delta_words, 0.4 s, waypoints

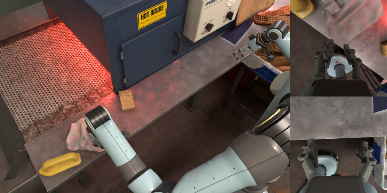R 484 820 872, -28 89 37, 79 0 61, 104. L -173 857 407, -9 99 14, 25 -11 96, 28. Camera 934, 0 81 59, 100 0 0

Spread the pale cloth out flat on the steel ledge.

R right 0 tipaway 0 L right 19 down 21 away 22 tipnear 7 cw 2 tipleft 1 close 1
